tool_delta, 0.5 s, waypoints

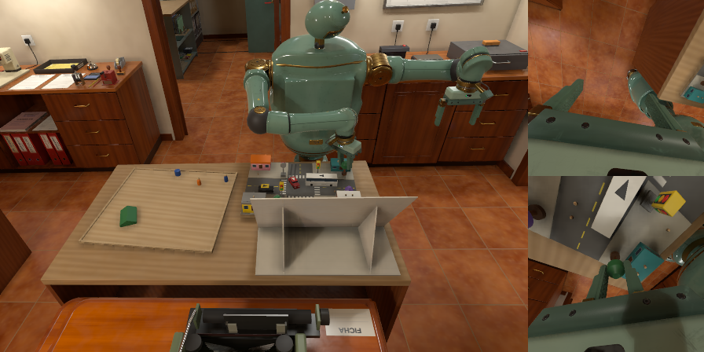R 282 736 1022, 14 98 11, -64 0 77, 28. L 649 570 1026, 0 100 0, -100 0 2, 110. Base. Camera 812, -3 61 79, 100 4 0

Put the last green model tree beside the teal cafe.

R502500510500501500491 L500500500500500500500 B500500500
